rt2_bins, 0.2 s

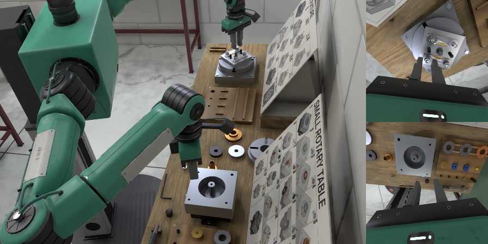R 377 -421 204, 0 0 -100, 3 -100 0, 30. L 588 279 114, 0 1 -100, -84 -54 -1, 20. Base. Camera 410 -1024 906, -5 74 -67, 99 -4 -12

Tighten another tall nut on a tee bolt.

0 128 128 128 128 128 128 185 128 128 128 128 128 217 208 128 128 128
